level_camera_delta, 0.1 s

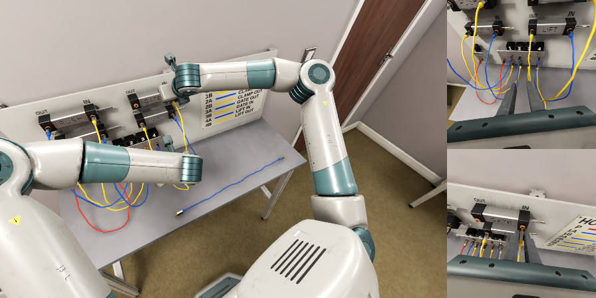R -166 488 666, -36 71 60, 86 0 51, 14. L -191 615 432, -50 71 50, 70 0 71, 27. Base. Camera 868, 5 75 65, 100 -6 0

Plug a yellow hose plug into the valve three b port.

R497500506500500500486 L500500500 B500500500
